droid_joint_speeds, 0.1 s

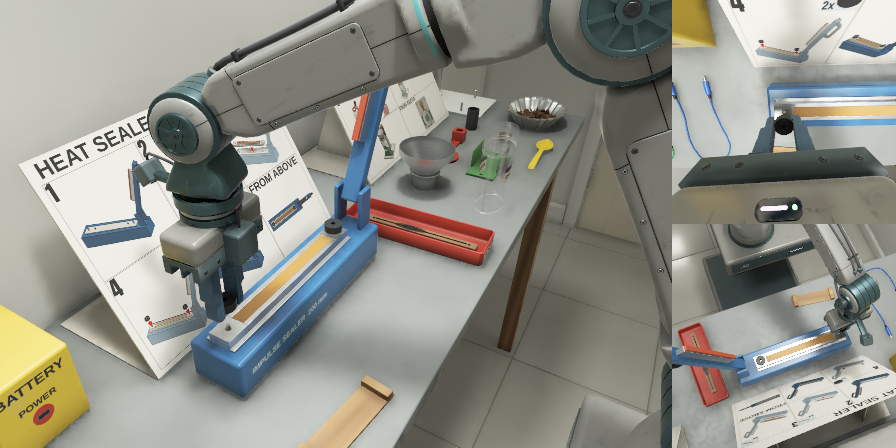R joints -4 23 10 94 -4 63 11, 559 105 122, 0 0 -100, 7 -100 0, 24. Torso joints 404. Camera 204 443 544, 43 -71 -55, -85 -52 0

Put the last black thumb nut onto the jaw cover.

[-0.02, 0.06, -0.01, 0.06, -0.01, -0.13, 0.02, 0.85, 0.000]
